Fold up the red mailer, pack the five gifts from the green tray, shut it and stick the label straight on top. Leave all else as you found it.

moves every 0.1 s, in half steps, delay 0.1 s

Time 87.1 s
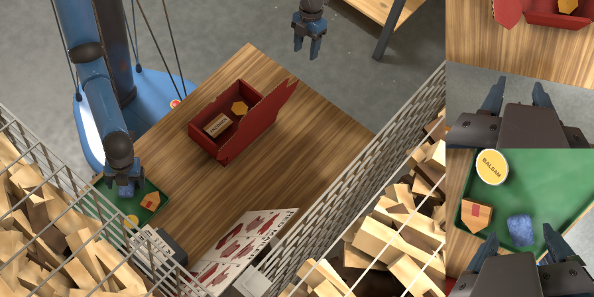C561 R444922455500600500400500499074e415860529 L574884552504596473429521567050e510855607

R500518502
hold
R500500500
R500500500500500500461
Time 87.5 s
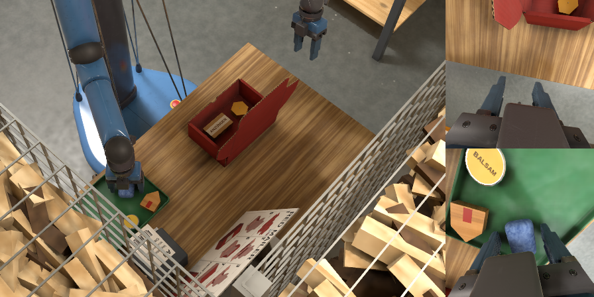C561 R444927455500600500400500499073e415860529 L574884552504596473429522567050e510855607

hold
hold
hold
hold
hold
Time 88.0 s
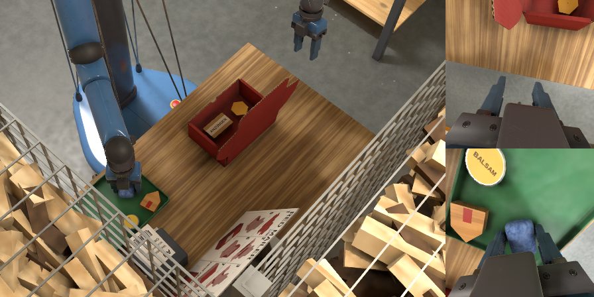C561 R444927455500600500400500499049e415860529 L574884552504596473429521567050e510855607

hold
hold
R500494500
R498466502
R498436504
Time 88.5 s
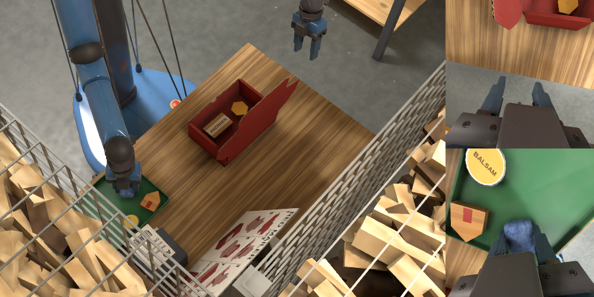C561 R444926455500600500400500499045e415860529 L574884552504596473429521567050e510855607

R496428502
R496436500
R498460500
hold
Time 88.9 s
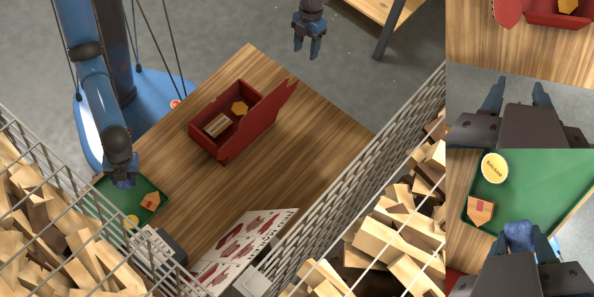C561 R444912455500600500400500499045e415860530 L574884552504596473429522567050e510855607

hold
hold
R540490517500488500500
R581480536500476500500
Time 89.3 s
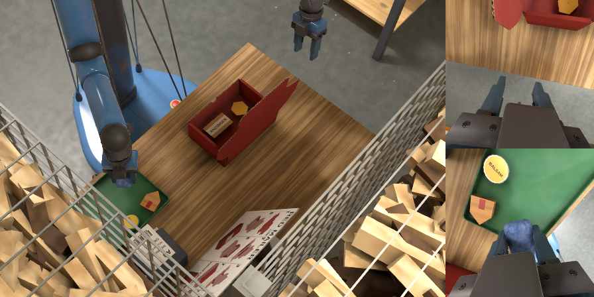C561 R444911455500600500400500499045e415860530 L574884552504596473429521567050e510855607

R595478544500472502500
R597482547500472500500
R597484545500472498500
R597482543502472498500
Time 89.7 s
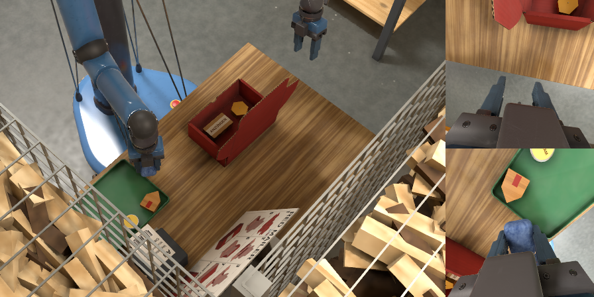C561 R463907464499600499402499480045e419860530 L574884552504596473429521567050e510855607

R597480543502472500500
R597482545500474500500
R597484549500474498500
R597486553500474498500
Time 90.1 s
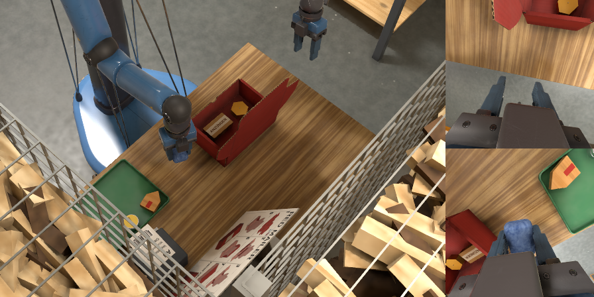C561 R484903474499600499409499460045e427858529 L574884552504596473429521567050e510855607

R595490556500476498500
R593496558502478500500
R591500556502478500500
R591500554500478498500
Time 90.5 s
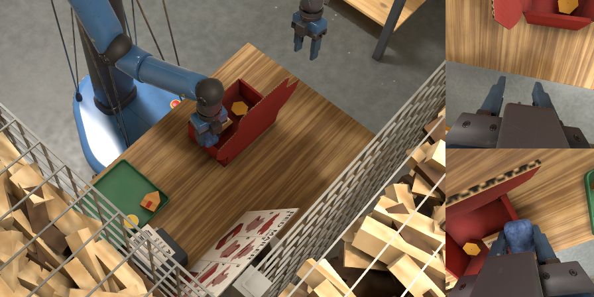C561 R505901487499600500418499443045e438855528 L574884552504596473429521567050e510855607

R587502554500478498500
R581510550500478498500
R559538538500484498500
R533568525500492500500
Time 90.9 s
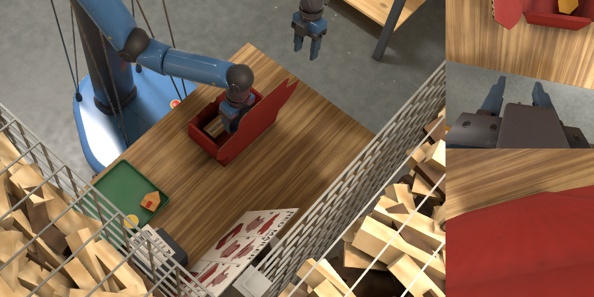C561 R524903499499600499428499430045e450850529 L574884552504596473429521567050e510855607

R512588512500496498500
R500592504
R498574500
R500548498
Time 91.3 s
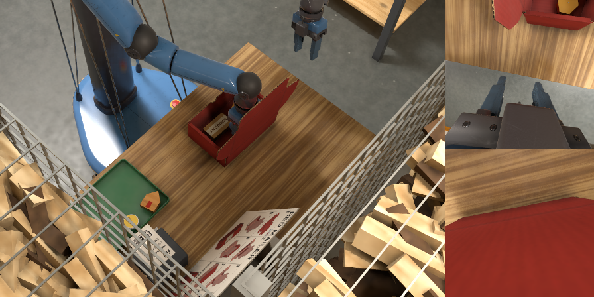C561 R528920503500600500432499427045e454848530 L574884552504596473429521567050e510855607

R500524498
hold
hold
R498502500500500500514
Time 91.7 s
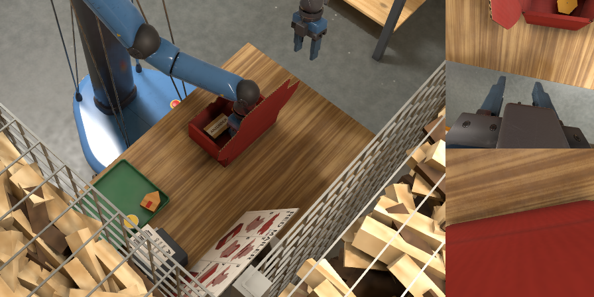C561 R529927503500600500432500427045e456847529 L574884552504596473429522567050e510855607

R498502500500500500509
hold
hold
R500492500
R502454498
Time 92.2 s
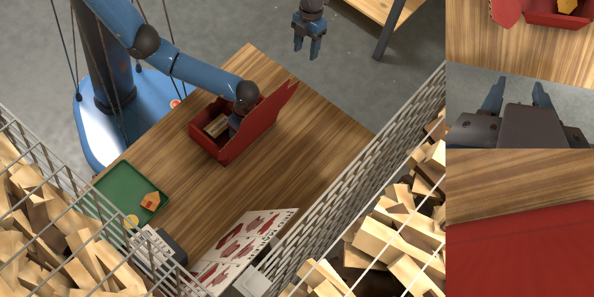C561 R528927503500600500432500427054e456847529 L574884552504596473429521567050e510855607

R504416496
R500400496
R490406494500504502509
R461436479500510502500
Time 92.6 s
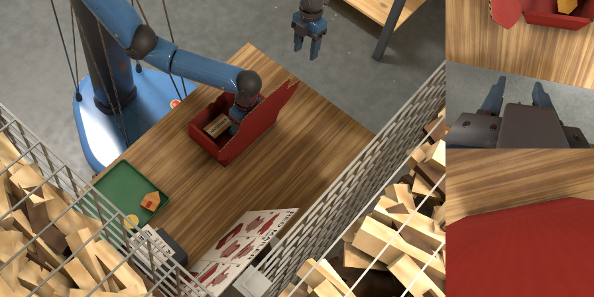C561 R529912502501600499432500427054e453849530 L574884552504596473429521567050e510855607

R429468464502516502517
R411488458502520500500
R407494456500522500526
R405496452500524502500
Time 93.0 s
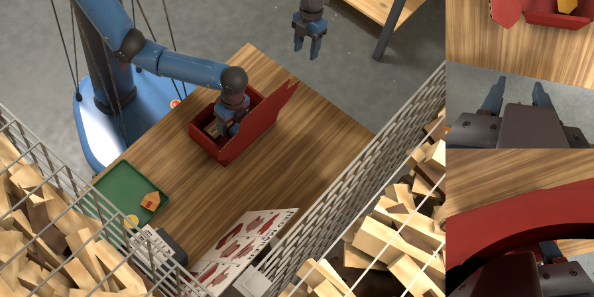C561 R516903495500600500424500435065e444853529 L575884552504596473429521567050e510855608

R407498448500524502506
R413500446500528502500
R421500444500532502500
R435502448500532500500
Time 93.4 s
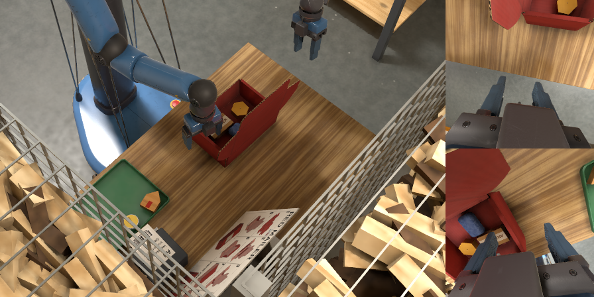C561 R496902484500600500413500451086e432857529 L574884552504596473429522567050e510855607

R447504453500534500500
R457508455498536502500
R461510457498534502505
R465508459500534500500
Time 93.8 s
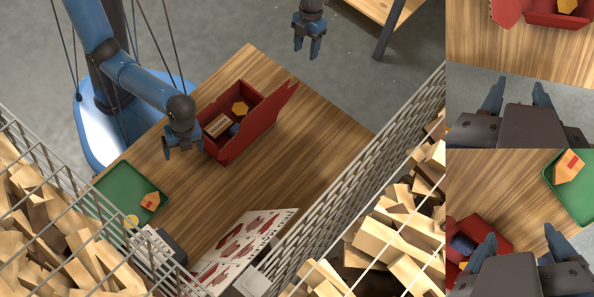C561 R484903472500600500403500475086e428858528 L574884552504596473429522567050e510855608

R465506461500534500500
R465508461500534502500
R465508459500536502497
R467508455498536500500
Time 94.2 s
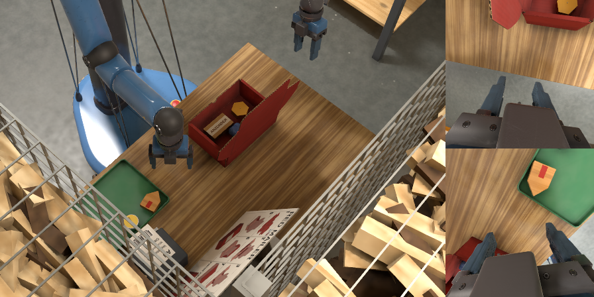C561 R476905463500600500400500502091e426858525 L574884552504596473429522567050e510855607

R467508453498534500507
R465508457500534500500
R467508457500534500500
R469508457500534500500
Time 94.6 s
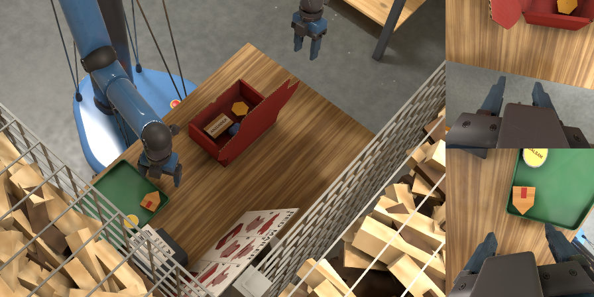C561 R469907453500600500404500529088e426856520 L574884552504596473429521567050e510855608

R471508459500532500500
R481504475498520500500
hold
hold
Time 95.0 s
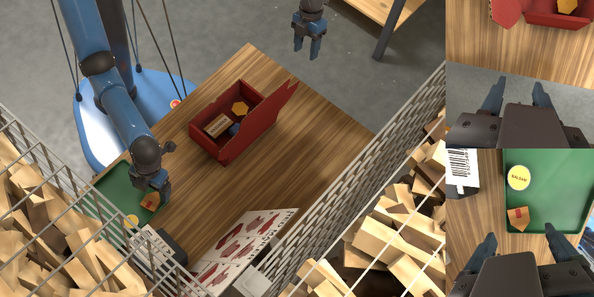C561 R463909445500600500413500549088e425855515 L574884552504596473429521567050e510855607

hold
hold
R500500500
hold
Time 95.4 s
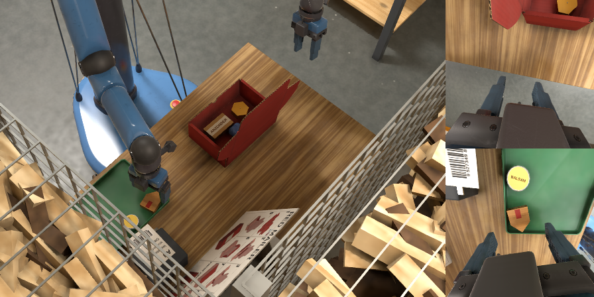C561 R463909445500600500413500549088e425855516 L574884552504596473429521567050e510855607

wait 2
R500524498500500500475
R498548496
R498556496
R498554498
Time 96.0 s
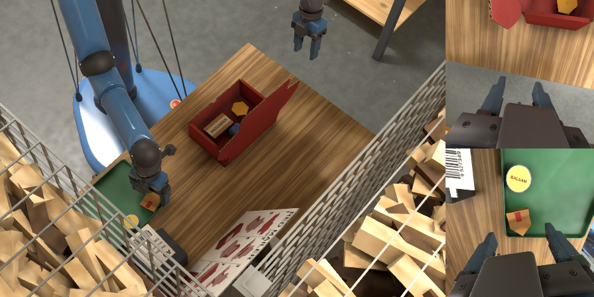C561 R463914445500600500413500549085e425855515 L574884552504596473429522567050e510855607

R500542500
R500526502
R494512504
R484504508
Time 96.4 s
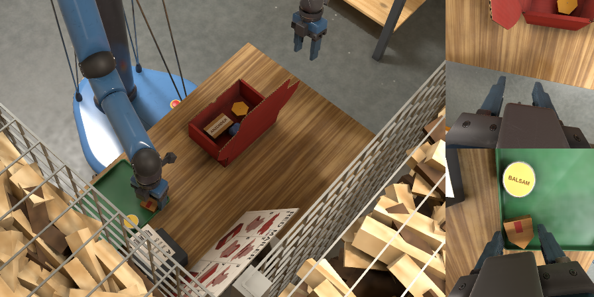C561 R463924445500600500413500549063e426855515 L574884552504596473429521567050e510855607

R480500509
R482502510
R488508506
R496512502
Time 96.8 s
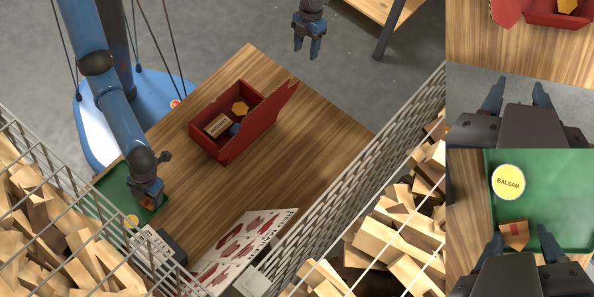C561 R459925446500600500413500549063e423856517 L574884552504596473429521567050e510855607

R500510502
hold
hold
R500498500500500500471
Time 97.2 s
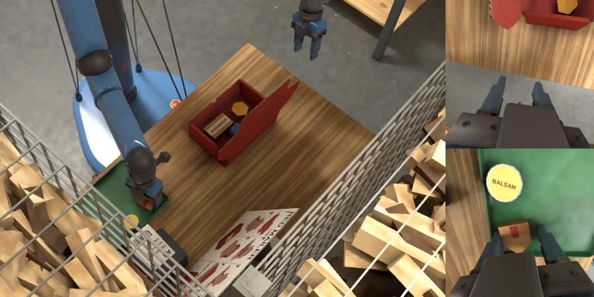C561 R459927447500600500413500549063e423856518 L574884552504596473429521567050e510855607

hold
hold
hold
hold
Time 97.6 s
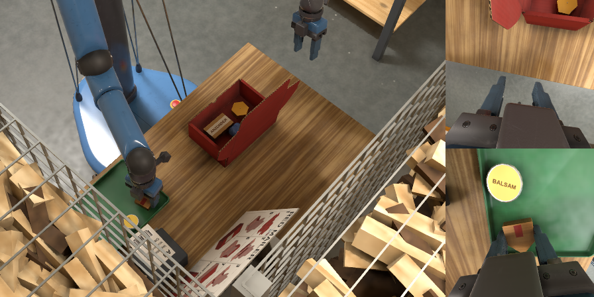C561 R459926447500600500413500549047e423856517 L574884552504596473429522567050e510855607

hold
R498494500
R498468500
R498440500
R498428498
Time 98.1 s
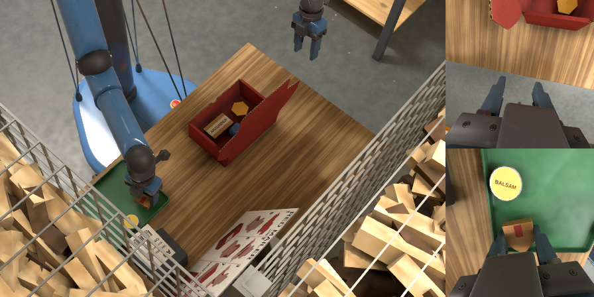C561 R459921446500600500413500549047e423856518 L574884552504596473429521567050e510855607

R500430496
R502456496
hold
R500500500
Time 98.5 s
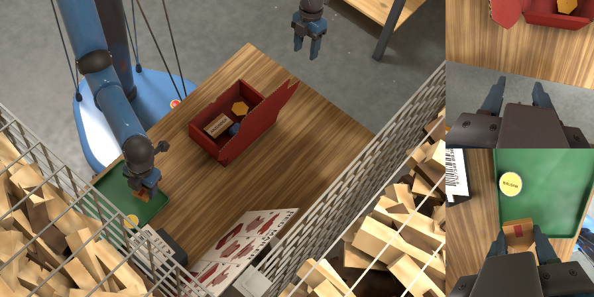C561 R459910446500600500413500549047e423856517 L574884552504596473429522567050e510855607

hold
R502498504500498500500
R519494521500484500500
R539490537500470500500
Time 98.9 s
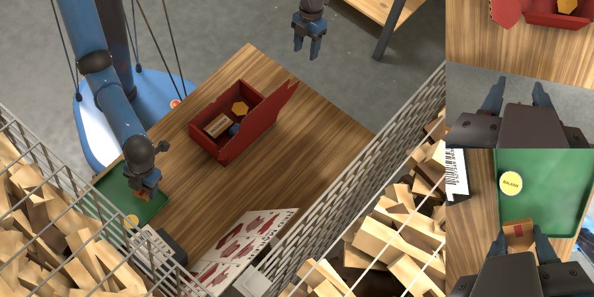C561 R459910447500600500412500547047e423856518 L574884552504596473429521567050e510855607

R549488543500464500500
R549488545500464500500
R547486543500464500500
R545486543502464500500
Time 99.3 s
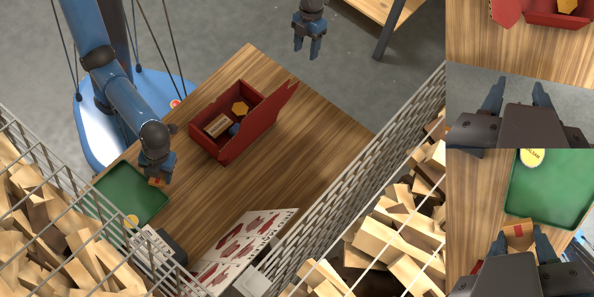C561 R470907456499600500402499521047e425857522 L574884552504596473429521567050e510855607

R547488545502464500500
R547488545500464500500
R547486545500462498500
R547486545502462498500
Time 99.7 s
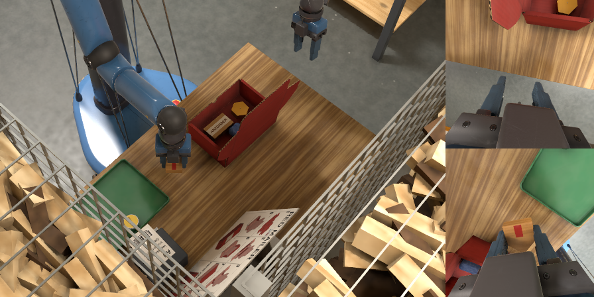C561 R480904466499600499400499493047e427858525 L574884552504596473429521567050e510855607

R551486545500464500500
R557488543500464500500
R563492542500464500500
R567494542502464500500
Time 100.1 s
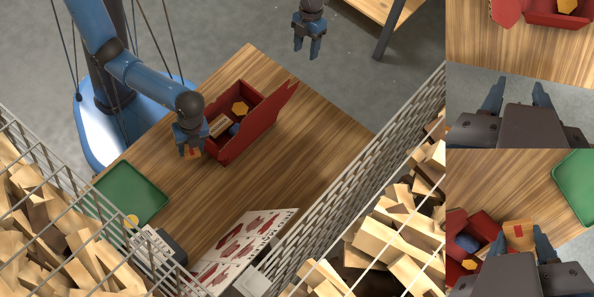C561 R492902476499600499406499465047e431857527 L574884552504596473429521567050e510855607

R573494540502464500500
R577498538500464498500
R577504538500464498500
R573512538500464500500
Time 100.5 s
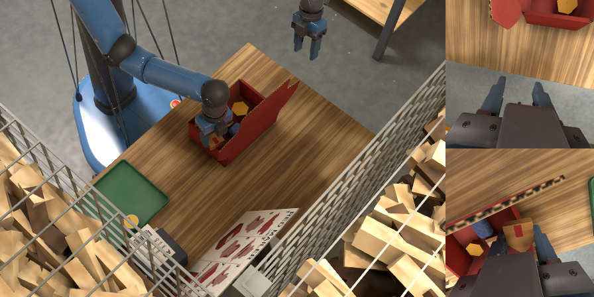C561 R508901486499600500420499441047e439855527 L574884552504596473429521567050e510855607

R557540527500472500500
R538570515500484498500
R518588506500492498500
R506590502500498498500
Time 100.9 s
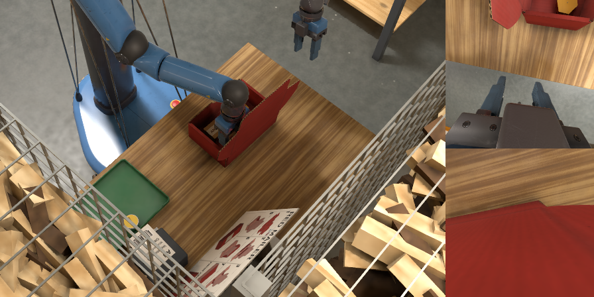C561 R519913491499600500432499427047e448851527 L575884552504596473429521567050e510855607

R498574500
R496550500
R498524500
hold
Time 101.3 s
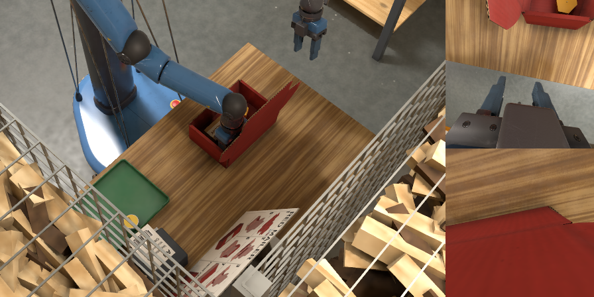C561 R519927491500600500432500427047e449850526 L574884552504596473429522567050e510855607

hold
hold
R498504500500500500514
R498504500500500500509
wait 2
